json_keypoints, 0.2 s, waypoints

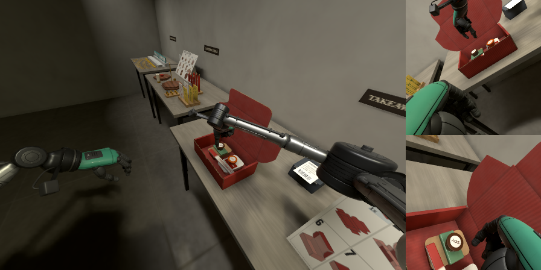R 601 -129 937, 3 -1 -100, 88 -48 3, 34, tips 15 13 124, 15 80 126, 6 44 74, -10 40 66, -22 39 60. L 438 245 943, 10 -14 -99, -56 81 -17, 21, tips 15 -29 124, 21 -65 125, 4 -65 125, -13 -65 121, -27 -67 109. Base. Head -5 35. Camera 119 -7 1365, 77 -7 -63, -9 -100 1
{"right": {"points": [597.9, -127.5, 1057.1, 577.9, -116.1, 936.3, 624.9, -141.8, 938.0], "thumb": [14.8, 13.3, 124.2], "index": [15.3, 80.1, 125.6], "middle": [6.3, 43.8, 74.3], "ring": [-9.8, 39.9, 66.0], "little": [-21.6, 39.2, 60.0]}, "left": {"points": [426.1, 262.0, 1061.1, 426.8, 261.9, 939.4, 449.4, 228.7, 946.4], "thumb": [14.8, -29.1, 124.3], "index": [21.1, -64.5, 125.3], "middle": [3.7, -65.1, 125.4], "ring": [-12.7, -65.2, 121.5], "little": [-27.4, -67.1, 109.3]}, "base": [0.0, 0.0, 0.000], "head": [-0.086, 0.612]}

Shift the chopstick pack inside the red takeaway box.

{"right": {"points": [589.1, -130.3, 1040.2, 575.1, -114.6, 920.0, 605.8, -146.6, 920.4], "thumb": [14.8, 19.3, 124.2], "index": [14.8, 71.8, 125.6], "middle": [6.2, 43.5, 74.0], "ring": [-9.7, 39.9, 65.7], "little": [-21.3, 39.2, 60.5]}, "left": {"points": [426.8, 261.7, 1060.8, 427.4, 261.8, 939.1, 449.6, 228.4, 946.0], "thumb": [14.9, -28.9, 124.3], "index": [21.1, -64.9, 125.3], "middle": [3.7, -65.2, 125.4], "ring": [-12.7, -65.5, 121.4], "little": [-27.3, -67.5, 109.3]}, "base": [0.0, 0.4, 0.000], "head": [-0.083, 0.612]}
